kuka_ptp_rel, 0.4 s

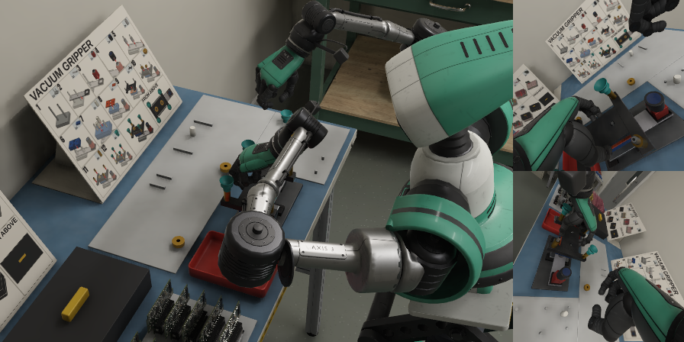R joints 87 67 -52 119 95 -77 -13, 478 -186 174, 14 -9 -99, 49 87 -1, 9, tips 17 30 107, 17 65 108, 6 43 74, -10 40 66, -21 39 60. L joints 114 33 -91 126 66 -91 93, 439 14 108, -1 0 -100, -100 -1 1, 50, tips 15 -13 124, 24 -78 125, 7 -79 125, -10 -40 59, -21 -40 53. Torso joints 189. Base. Camera 28 1088 1169, 27 -70 -66, -93 -37 0

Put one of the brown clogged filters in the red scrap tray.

R: PTP_REL {A1 -0.21, A2 0.05, A3 -0.11, A4 0.04, A5 -0.11, A6 0.19, A7 -0.04}
R: GRIP(9.4)
L: PTP_REL {A1 2.32, A2 0.02, A3 3.36, A4 -1.45, A5 4.24, A6 -1.99, A7 -2.31}
L: GRIP(35.6)
L: SET_thumb({thumb_x 0.1, thumb_y -1.0, thumb_z 0.3})
L: SET_ring({ring_x 0.1, ring_y -0.8, ring_z -1.2})
L: SET_little({little_x -0.4, little_y -0.8, little_z -1.4})
SET_torso({t1 1.2})
